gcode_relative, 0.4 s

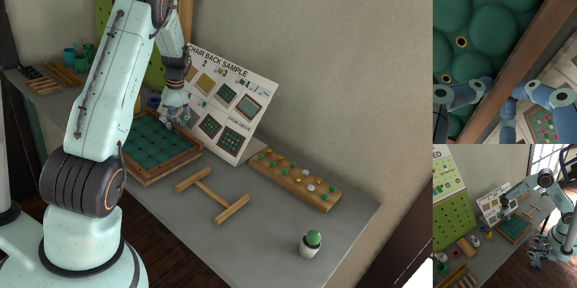R 463 155 52, 1 -2 -100, 98 -21 1, 17, tips 0 -22 146, 11 10 144, -9 10 145. Base. Camera -320 -393 678, 73 35 -59, 50 -86 12

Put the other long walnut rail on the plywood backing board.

G91 G1 X0.0 Y0.0 Z0.0 A0.1 B0.1 C0.0 S28.2
M100 (thumb) 0.0 -7.9 -0.1
M100 (index) 5.2 4.1 0.4
M100 (middle) -6.0 3.3 0.4
